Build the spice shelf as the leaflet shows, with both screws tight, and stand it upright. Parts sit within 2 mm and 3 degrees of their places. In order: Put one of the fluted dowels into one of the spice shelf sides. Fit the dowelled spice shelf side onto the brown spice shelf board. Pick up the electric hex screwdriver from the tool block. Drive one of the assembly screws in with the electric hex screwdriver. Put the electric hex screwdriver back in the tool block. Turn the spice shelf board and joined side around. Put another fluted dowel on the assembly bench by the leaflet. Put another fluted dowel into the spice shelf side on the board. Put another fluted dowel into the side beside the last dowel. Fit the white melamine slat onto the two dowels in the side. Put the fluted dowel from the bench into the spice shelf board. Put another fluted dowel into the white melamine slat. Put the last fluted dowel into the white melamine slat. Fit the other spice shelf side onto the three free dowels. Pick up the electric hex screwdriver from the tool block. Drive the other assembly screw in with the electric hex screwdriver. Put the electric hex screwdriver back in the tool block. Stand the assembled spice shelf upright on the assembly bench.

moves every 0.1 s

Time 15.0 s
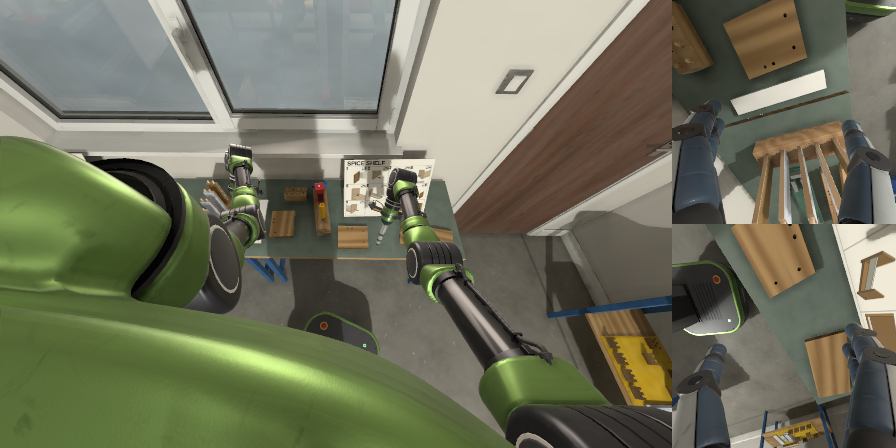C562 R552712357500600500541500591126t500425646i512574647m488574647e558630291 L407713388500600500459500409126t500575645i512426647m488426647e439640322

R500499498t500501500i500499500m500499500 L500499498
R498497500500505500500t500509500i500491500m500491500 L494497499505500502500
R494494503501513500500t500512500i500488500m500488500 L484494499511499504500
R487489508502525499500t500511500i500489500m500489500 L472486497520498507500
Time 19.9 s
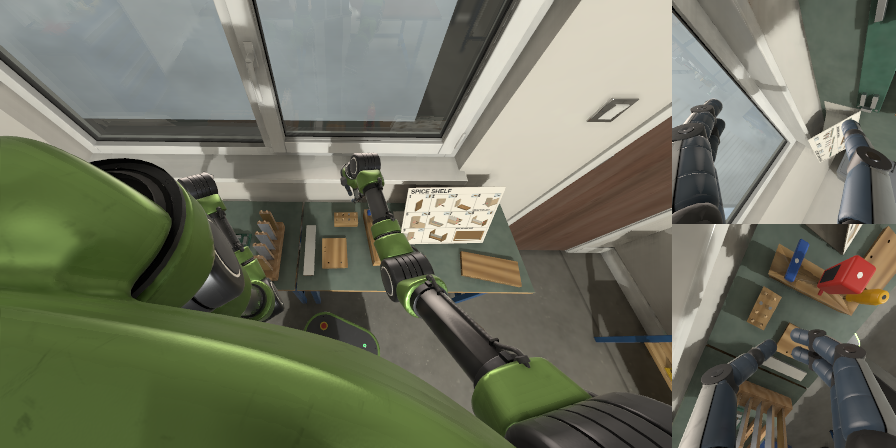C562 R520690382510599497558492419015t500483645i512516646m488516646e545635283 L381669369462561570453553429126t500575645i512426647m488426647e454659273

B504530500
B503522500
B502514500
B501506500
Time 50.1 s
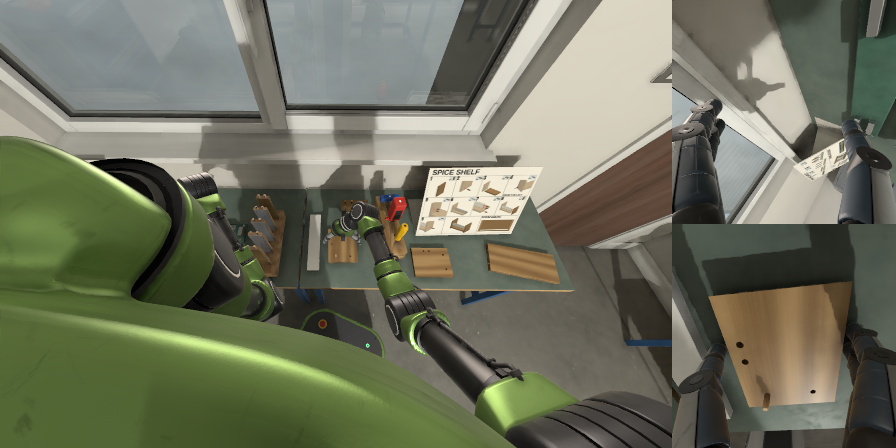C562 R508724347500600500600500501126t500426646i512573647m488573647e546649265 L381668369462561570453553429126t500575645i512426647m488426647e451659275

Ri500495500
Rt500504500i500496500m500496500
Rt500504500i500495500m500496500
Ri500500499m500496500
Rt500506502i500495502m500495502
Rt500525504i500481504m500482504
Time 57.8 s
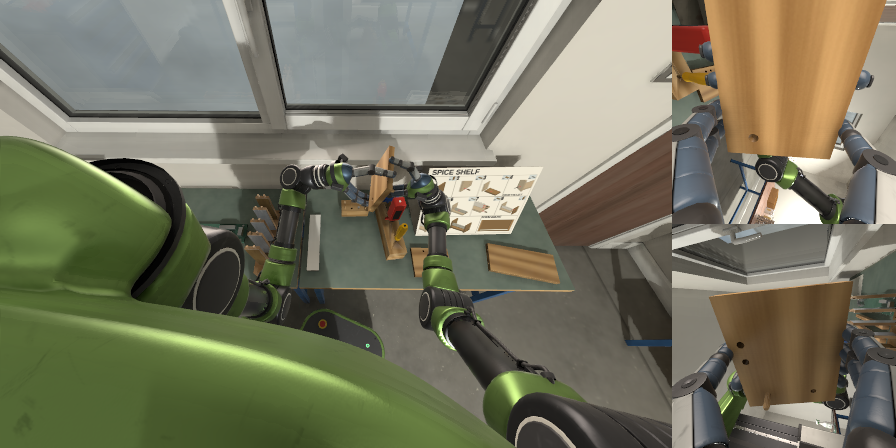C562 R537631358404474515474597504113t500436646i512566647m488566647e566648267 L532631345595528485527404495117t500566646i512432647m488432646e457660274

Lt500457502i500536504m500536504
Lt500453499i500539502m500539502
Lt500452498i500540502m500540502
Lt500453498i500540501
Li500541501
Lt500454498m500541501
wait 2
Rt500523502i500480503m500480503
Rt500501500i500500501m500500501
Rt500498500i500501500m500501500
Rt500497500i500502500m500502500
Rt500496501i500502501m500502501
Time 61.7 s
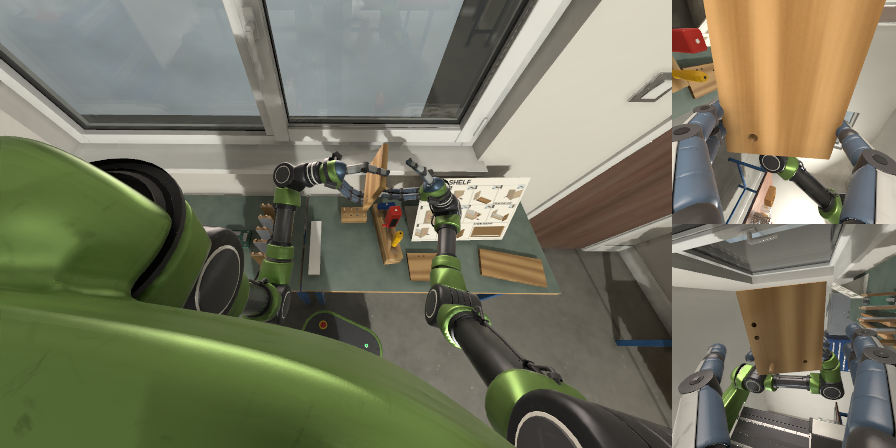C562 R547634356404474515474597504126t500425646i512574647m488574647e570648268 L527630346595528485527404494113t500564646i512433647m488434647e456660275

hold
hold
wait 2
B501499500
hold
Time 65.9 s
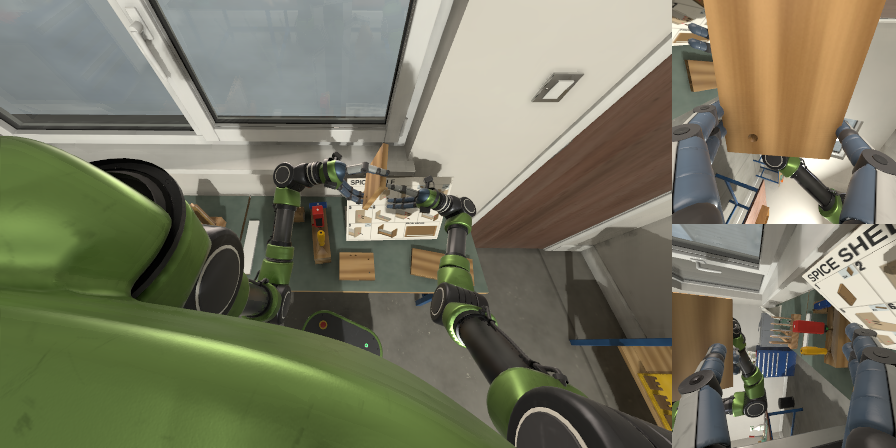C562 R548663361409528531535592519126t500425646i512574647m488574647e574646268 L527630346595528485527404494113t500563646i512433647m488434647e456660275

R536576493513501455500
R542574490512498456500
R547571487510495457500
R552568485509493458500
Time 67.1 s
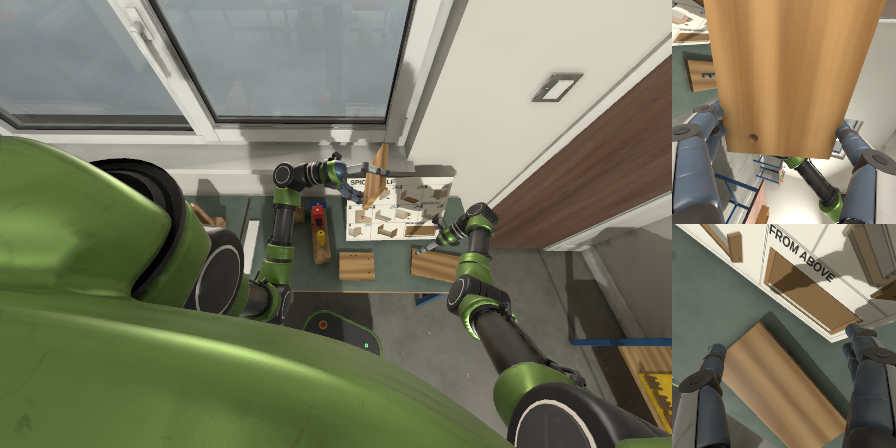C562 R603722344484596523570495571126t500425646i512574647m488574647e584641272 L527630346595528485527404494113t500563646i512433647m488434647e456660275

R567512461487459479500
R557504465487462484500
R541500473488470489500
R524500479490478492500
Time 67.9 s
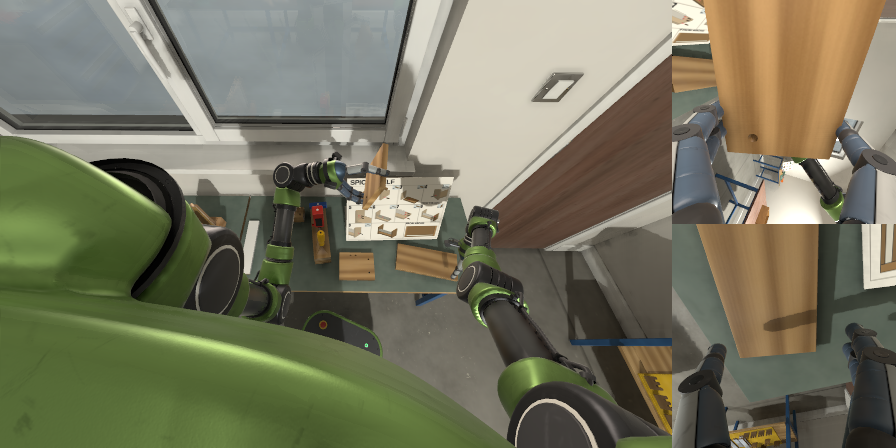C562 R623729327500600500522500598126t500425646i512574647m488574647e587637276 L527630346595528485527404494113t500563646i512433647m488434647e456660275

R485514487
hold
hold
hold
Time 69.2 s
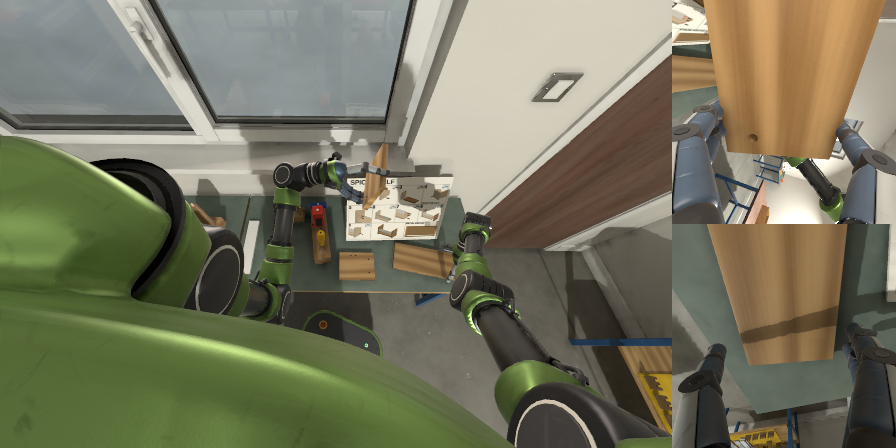C562 R619733324500600500522500598126t500425646i512574647m488574647e584640273 L527630346595528485527404494113t500563646i512433647m488434647e456660275

R471498506
R465497509
R461498509
R460498509501499500500
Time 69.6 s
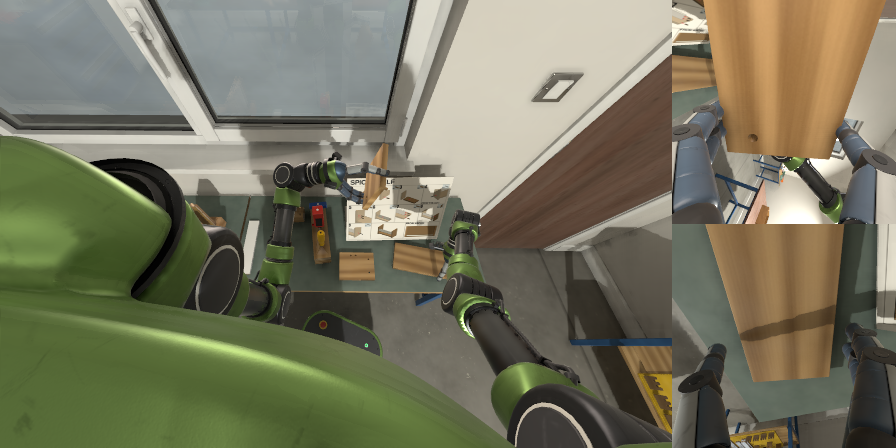C562 R609732327501600500522500598126t500425646i512574647m488574647e579642272 L527630346595528485527404494113t500563646i512433647m488434647e456660275

R464498508
R469499506
R480499504
hold
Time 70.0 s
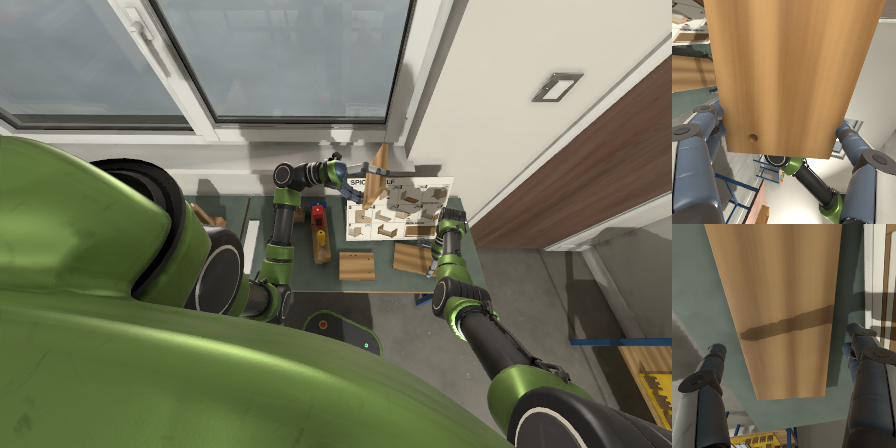C562 R599732329501600500521499598126t500425646i512574647m488574647e574644271 L527630346595528485527404494113t500563646i512433647m488434647e456660275

R496499500
hold
hold
hold
R500507498
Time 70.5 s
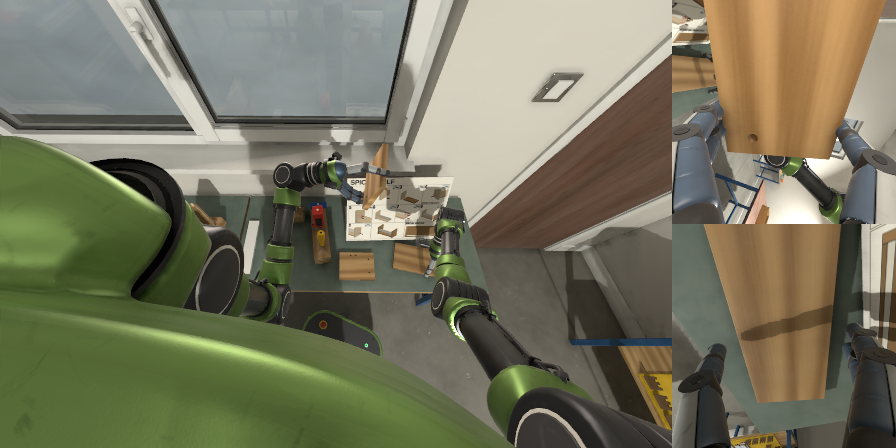C562 R598732330501600500521499598126t500425646i512574647m488574647e574644271 L527630346595528485527404494113t500563646i512433647m488434647e456660275

R500514498
R500519498499501501500
R500519499
R500514498
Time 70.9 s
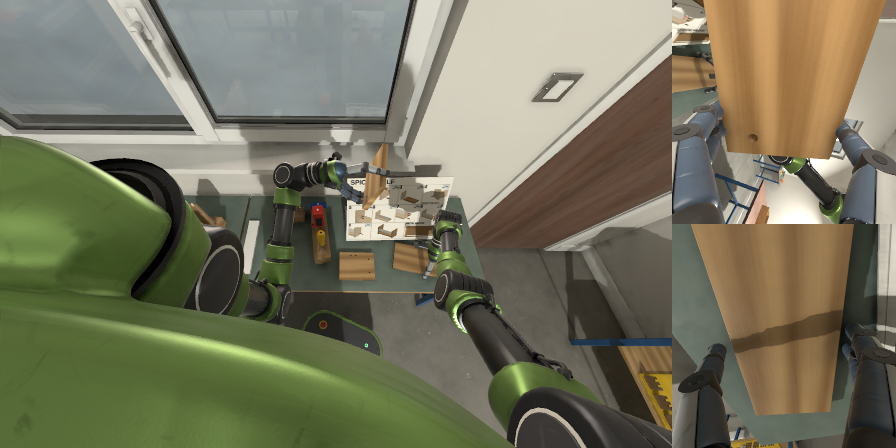C562 R598738330500600499522501598126t500425646i512574647m488574647e575642275 L527630346595528485527404494113t500563646i512433647m488434647e456660275

R500507499500500500500
hold
hold
hold
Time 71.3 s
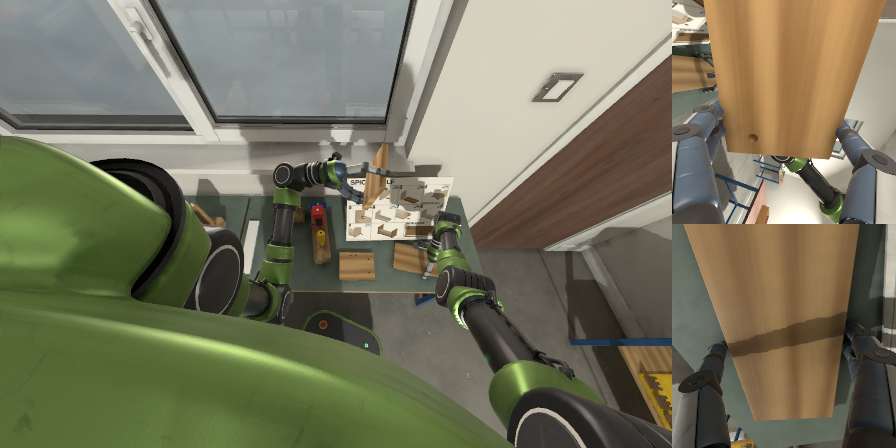C562 R598739330500600499522501598126t500425646i512574647m488574647e576640277 L527630346595528485527404494113t500563646i512433647m488434647e456660275

hold
Rt500504500i500496500m500496500
Rt500505500i500495500m500495500
Rm500495500
Rt500504500i500496500m500496500
Rt500504500i500496500m500496500
Rt500504500i500496500m500500499
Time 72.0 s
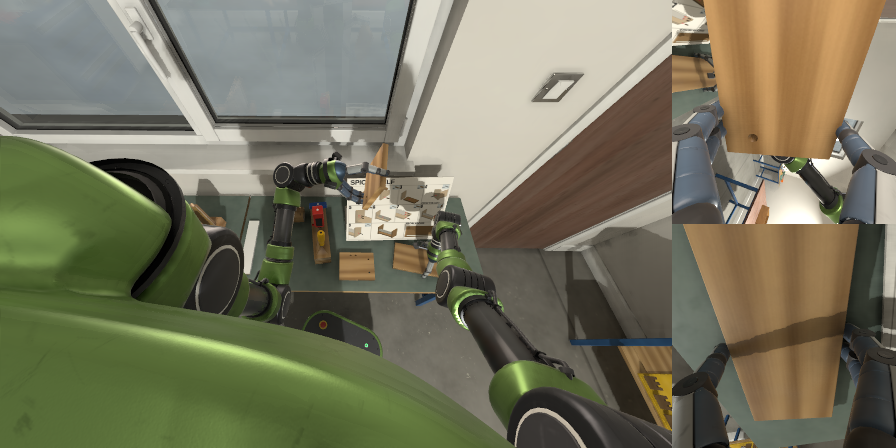C562 R598739330500600499522501598118t500432646i512567647m488568646e576640277 L527630346595528485527404494113t500563646i512433647m488434647e456660275

Rt500501500i500501500m500499500
R500499498t500516503i500488503m500487503
Rt500534503i500473504m500472504
Rt500549500i500461503m500460503
hold
Rt500547498i500460501m500459501 Li500540502m500542502
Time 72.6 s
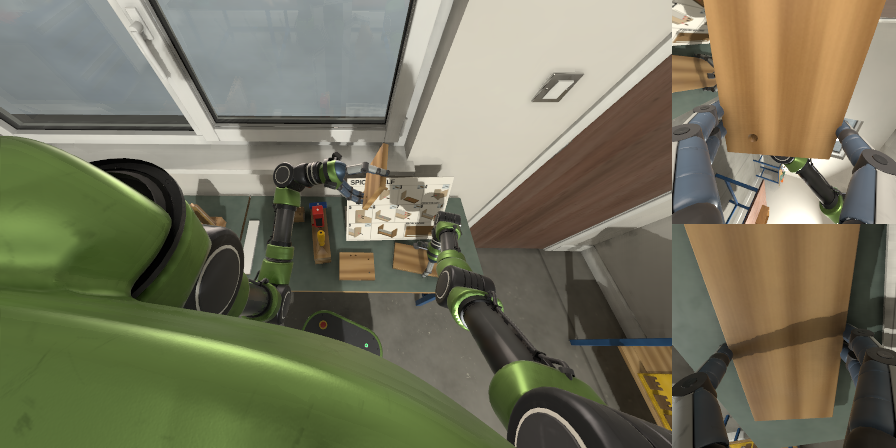C562 R598739329500600500522500598113t500436646i512566647m488566647e576640277 L527630346595528485527404494113t500563646i512433647m488434647e456660275

R500498499
R500491499
R500483499
R502479499
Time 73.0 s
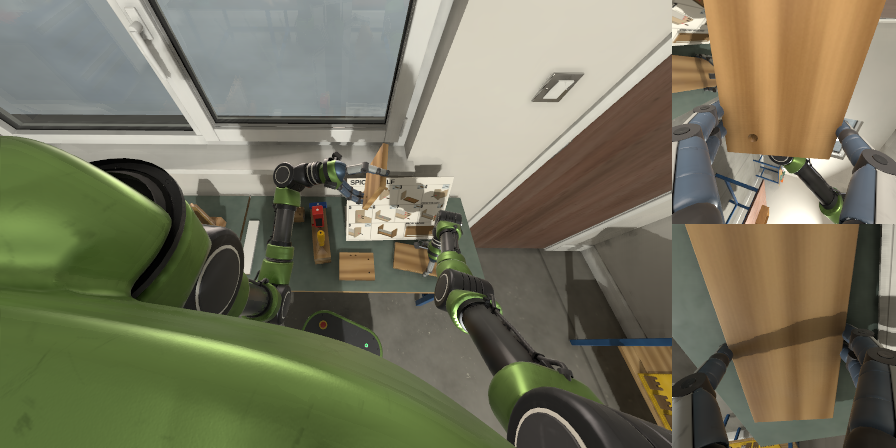C562 R598737329500600500522500598113t500436646i512566647m488566647e575641275 L527630346595528485527404494113t500563646i512433647m488434647e456660274

R506480499
R517482501
R526484503
R531487504
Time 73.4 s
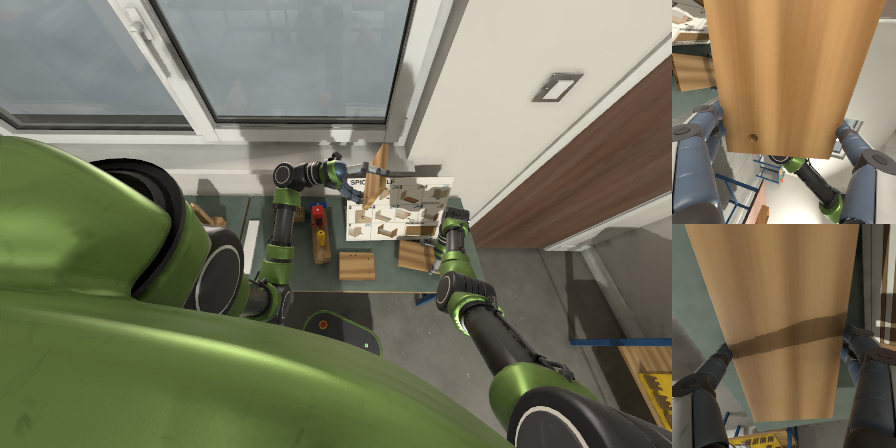C562 R604732330500600500522500598113t500436646i512566647m488566647e577642274 L527630346595528485527404494113t500563646i512433647m488434647e456660275

R530490503
R520493501
hold
hold
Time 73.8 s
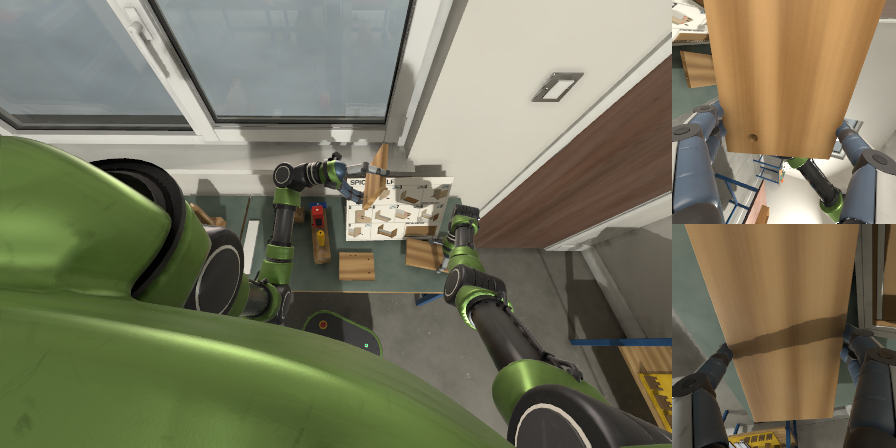C562 R610730331500600499522501598113t500436646i512566647m488566647e581639276 L527630346595528485527404494113t500563646i512433647m488434647e456660274

hold
hold
hold
R493494507505494496500 L500503505500498507500
R484489514510488492500 L500507513499495515500
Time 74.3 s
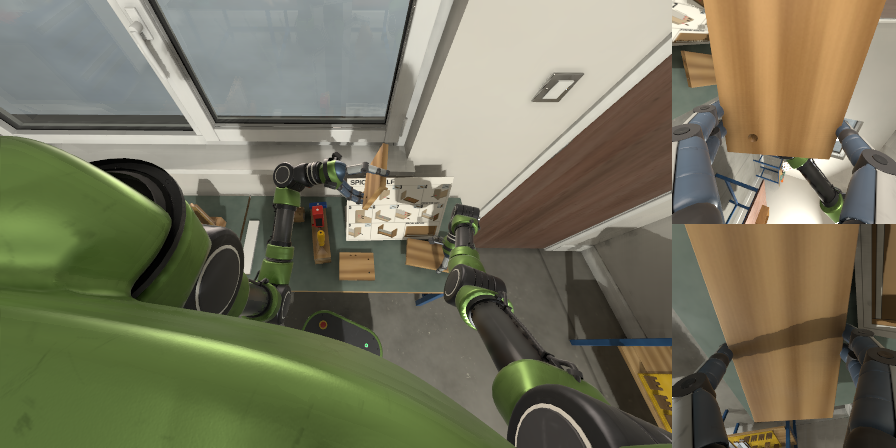C562 R610730331501600500521500598113t500436646i512566647m488566647e580639276 L527630346595529486529404495113t500563646i512433647m488434647e456660275

R472482522517479486500 L500513523498492525500
R463475526522473481500 L500517531497489534500
R455468528527468477500 L501521538496487541500
R450462527531466474500 L501524543496485545500
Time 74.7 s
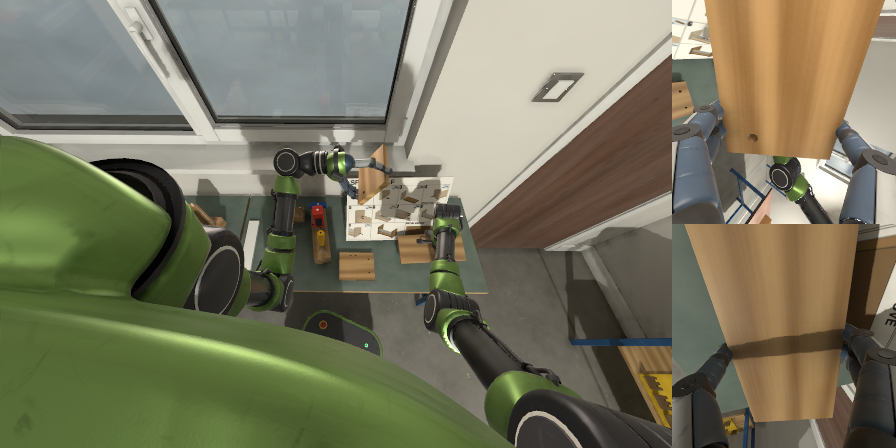C562 R601724340516596523493478597113t500436646i512566647m488566647e567650262 L528636355581558493558419501113t500563646i512433647m488434647e458658284

R447457525533465473500 L501526547496483548500
R445454521534465471500 L502528548496483549500
R445452517534466470500 L503527547496483549500
R446452513534466469500 L503526545496484548500
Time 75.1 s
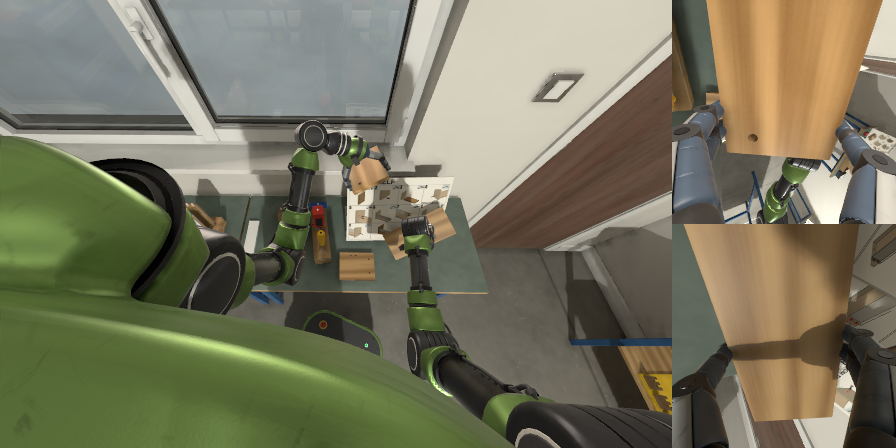C562 R585710349526574562448457574113t500436646i512566647m488566647e557658241 L528647371542591499589459517113t500564646i512434647m488434647e466653301

R449454510533466469500 L503522538497486541500
R452457507533465469500 L503516530498489533500
R453460506532463470500 L502510518500493521500
R453462505531462470500
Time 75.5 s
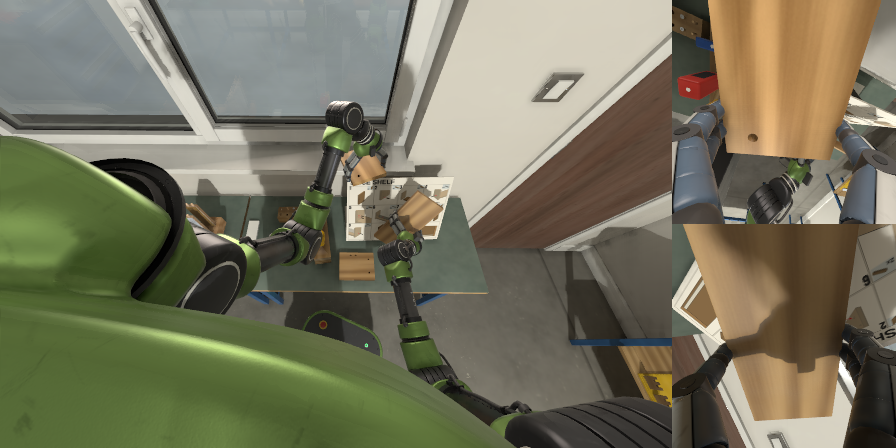C562 R569696353517539591413462532113t500436646i512566647m488566647e556660223 L527653382504600499595497531113t500564646i512434647m488434647e477645312

R452464505530461472500 L499501502501499505500
R451466504529461474500
R456472503524465479500
R465479501518471484500 L500499499
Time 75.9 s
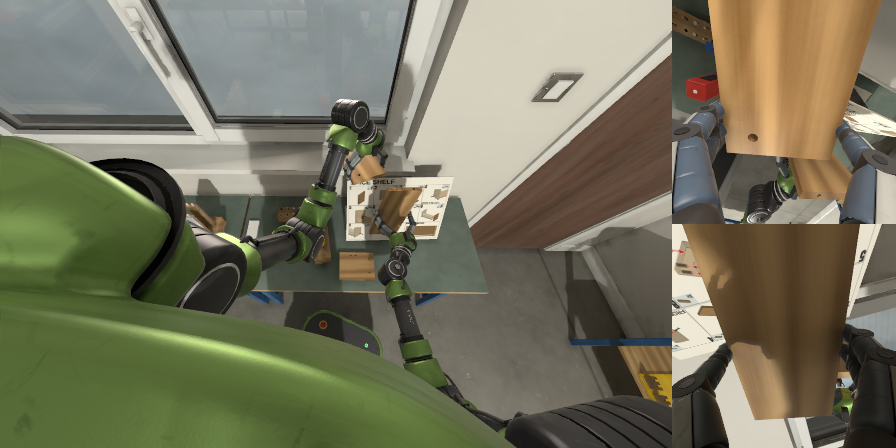C562 R554683356484508598402489485113t500436646i512566647m488566647e557659214 L527654383500600499595501532113t500564646i512434647m488434647e478645313

R477488499511481490500
hold
R496498499503496498500
R499498499
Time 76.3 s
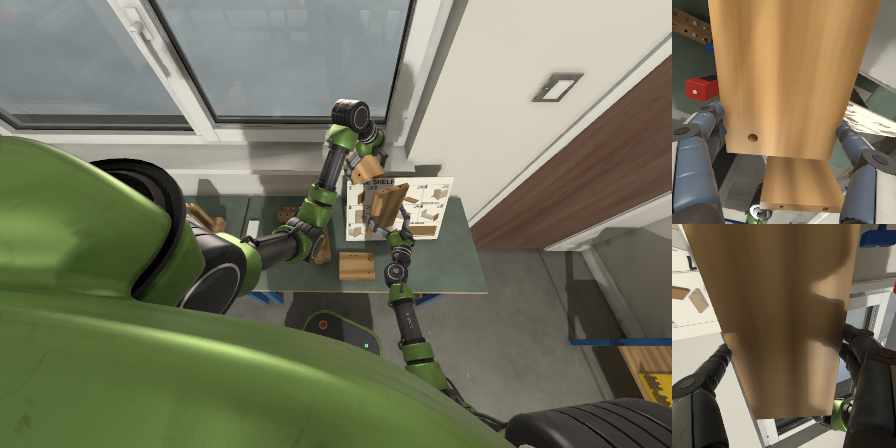C562 R547680356468501595405499468113t500436646i512566647m488566647e557659213 L527654383499600500595501532113t500564646i512434647m488434647e478645313

hold
hold
hold
B496497500
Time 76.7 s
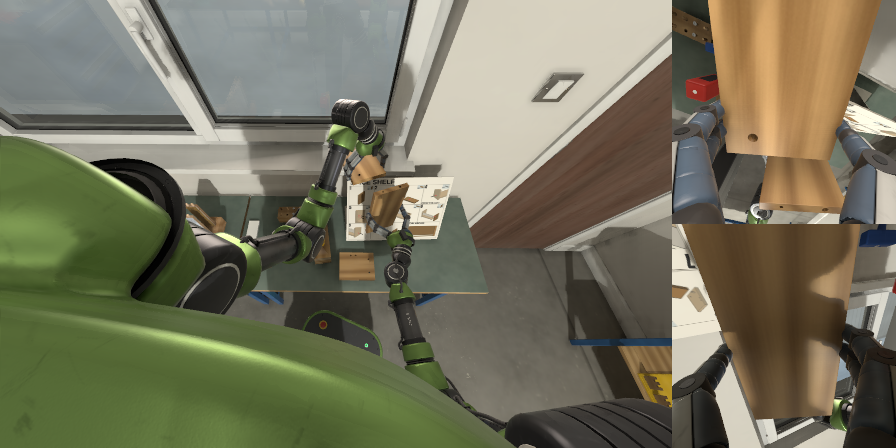C562 R547680356468501595405500468113t500436646i512566647m488566647e557659213 L527654383500600499595501532113t500564646i512434647m488434647e478645313

B487490500
B475481500
B465473500
B457466500
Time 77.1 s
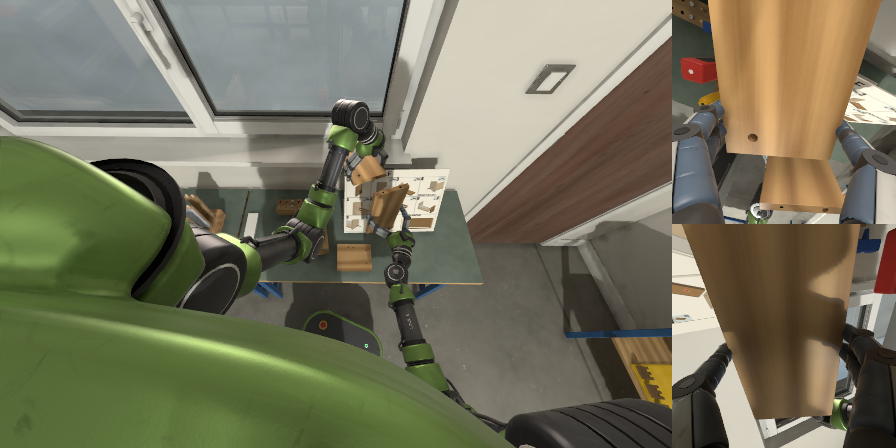C562 R548680354468501595405500468113t500436646i512566647m488566647e557659213 L528654381500600499595501532113t500564646i512434647m488434647e478645313

B452463500
B450461501
B452463501
B456466500
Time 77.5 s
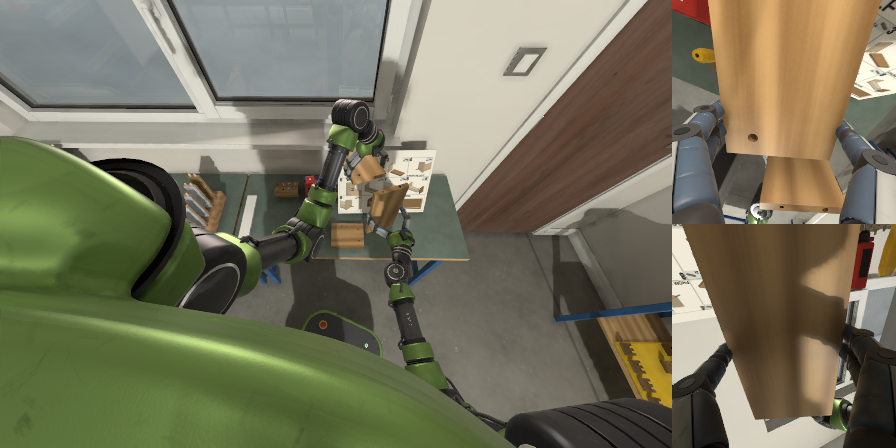C562 R547680357468500595405500468113t500436646i512566647m488566647e556659218 L527654384499600500595501532113t500564646i512434647m488434647e477645317

B462471500
B470477500
B481485500
B492493500
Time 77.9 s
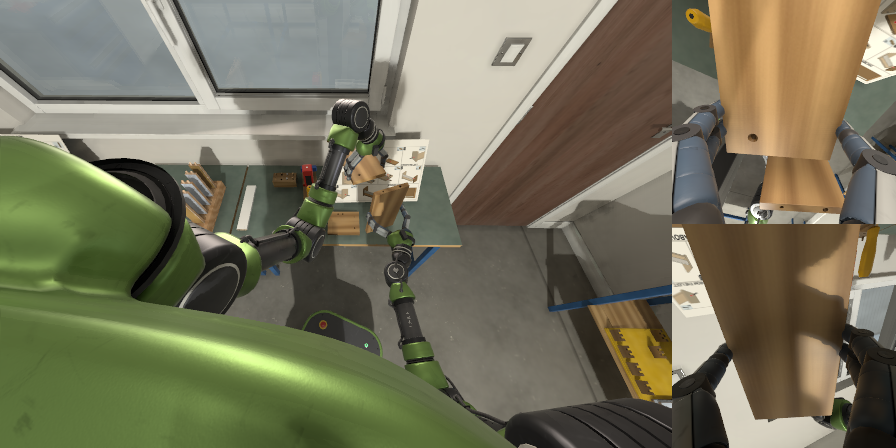C562 R547680357468500595405500468113t500436646i512566647m488566647e556660217 L527653384499600500595501532113t500564646i512434647m488434647e478645316

hold
hold
hold
hold
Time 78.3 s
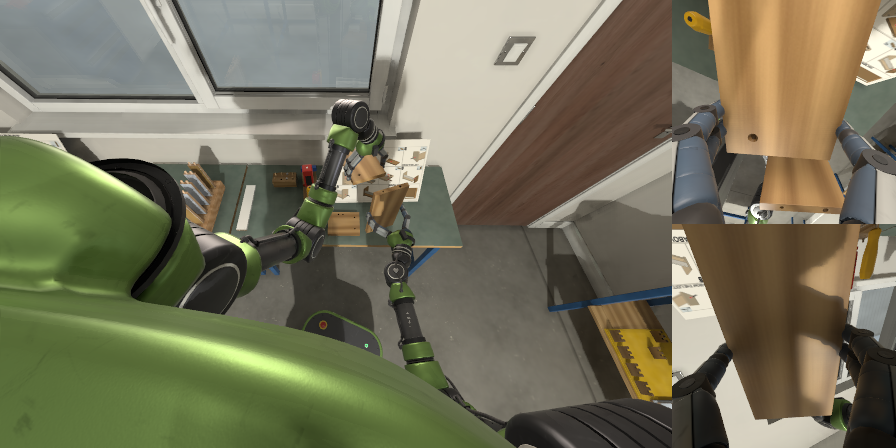C562 R548681356468501595405500468113t500436646i512566647m488566647e557659212 L527654383500600499595501532113t500564646i512434647m488434647e479644312

hold
hold
hold
hold
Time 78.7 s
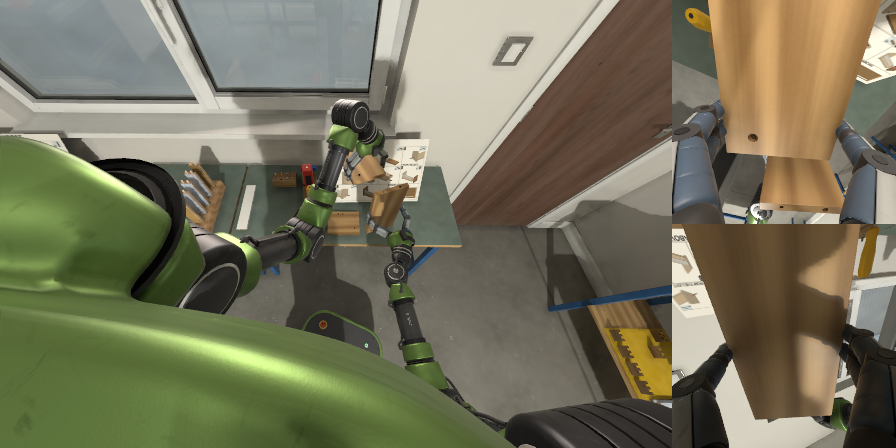C562 R547680356468501595405500468113t500436646i512566647m488566647e557659214 L527654383499600500595501532113t500564646i512434647m488434647e478645313

hold
hold
hold
hold
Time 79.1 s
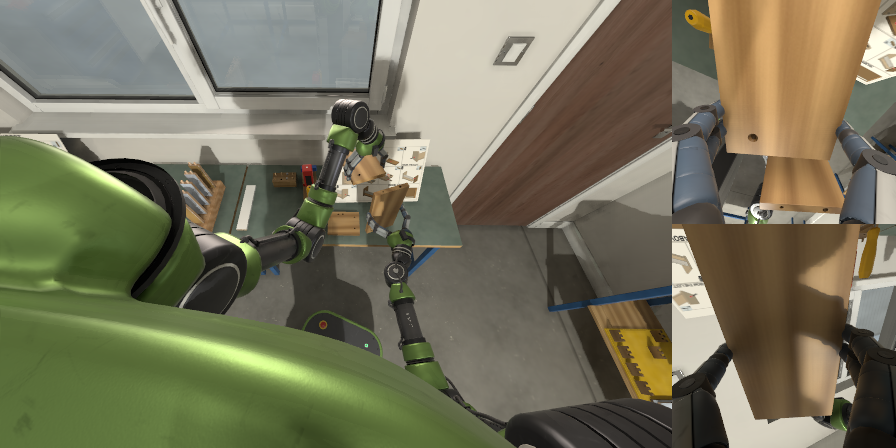C562 R548680356468501595405500468113t500436646i512566647m488566647e557659213 L527654383500600499595501532113t500564646i512434647m488434647e478645313

R504506507 L510498499
R508515517 L522498500
R515528532 L541499502
R521538543 L555499503
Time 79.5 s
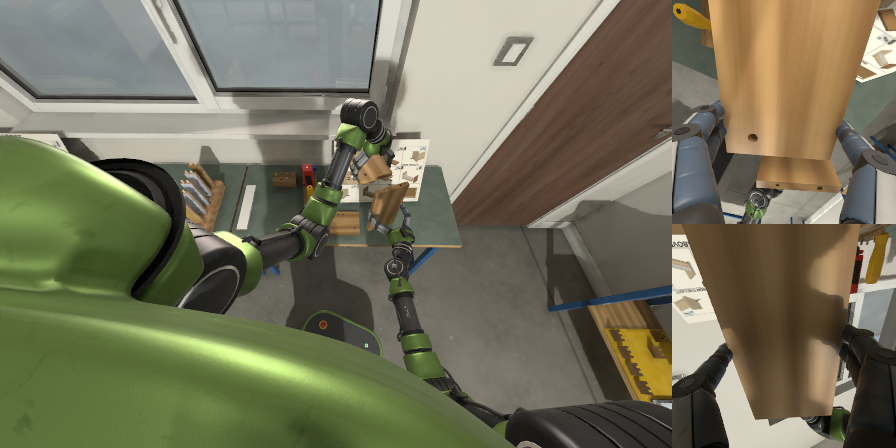C562 R551686363468500595405500468113t500436646i512566647m488566647e557660219 L535654384499600499595501532113t500564646i512434647m488434647e481643314

R523543548 L561499502
R522542546 L558499501
R517536535 L546501500
R511530523 L531503499
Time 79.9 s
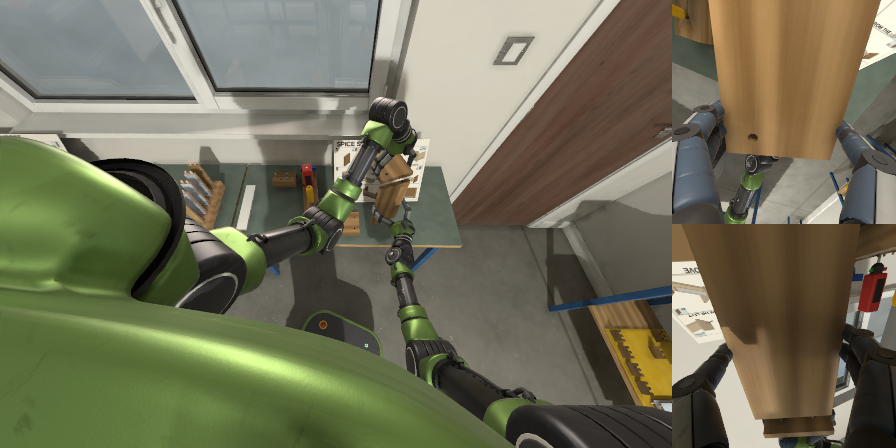C562 R557699376468500595405500468113t500436646i512566647m488566647e556658239 L552655384499600499595501532113t500564646i512434647m488434647e490638316

R505527511 L517511498
R501525505 L507518498
R499518501 L502524499
L500524499
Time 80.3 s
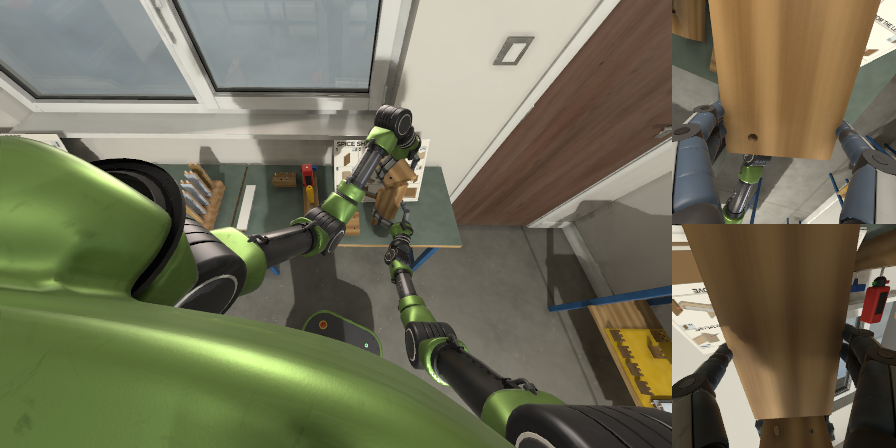C562 R558707378468500595405500468113t500436646i512566647m488566647e557656249 L556660384499600499595501532113t500564646i512434647m488434647e492638315

L500518499
hold
hold
hold
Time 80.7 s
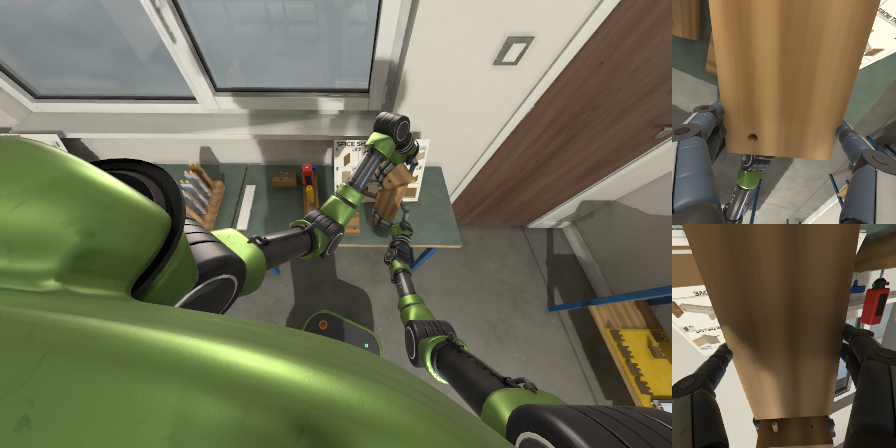C562 R558708378468501595405500468113t500436646i512566647m488566647e557656250 L556664384499600499595501532113t500564646i512434647m488434647e491639314

hold
hold
hold
L499498499
L498498499
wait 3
